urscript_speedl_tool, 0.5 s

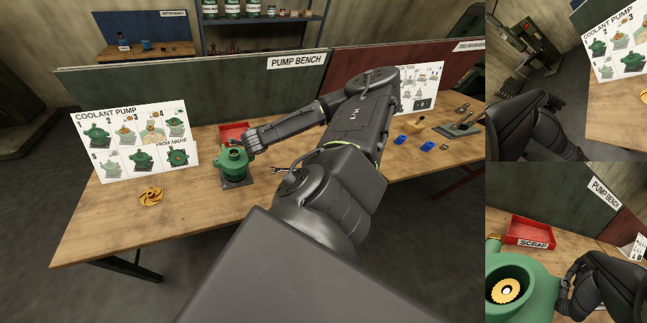R 42 480 480, -13 98 13, 43 -7 90, 5, tips 15 26 90, 16 51 91, 6 37 60, -8 33 53, -18 33 49. L -476 294 121, 0 100 0, 83 0 -56, 81, tips 13 10 103, 18 -89 104, 3 -90 105, -11 -90 102, -24 -88 86. Base. Head -56 48. Camera 599, 0 74 67, 100 0 0

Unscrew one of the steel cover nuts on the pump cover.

speedl(in_tool([0.003, 0.001, 0.001, 0.17, -0.05, -1.29]), a=5) # right
rq_move(255) # right
set_thumb([0.000, 0.002, -0.001]) # right
set_index([0.000, -0.001, 0.001]) # right
set_middle([0.000, 0.000, -0.009]) # right
set_ring([0.000, 0.000, -0.006]) # right
set_little([-0.001, 0.000, -0.005]) # right
speedl(in_tool([0.000, 0.001, 0.000, 0.00, 0.00, 0.00]), a=5) # left
rq_move(0) # left
set_thumb([0.000, 0.000, 0.000]) # left
set_index([0.000, 0.000, 0.000]) # left
set_middle([0.000, 0.000, 0.000]) # left
set_ring([0.000, 0.000, 0.000]) # left
set_little([0.000, 0.000, 0.000]) # left
set_base([0.000, 0.000, 0.000])
set_head([0.00, 0.00])
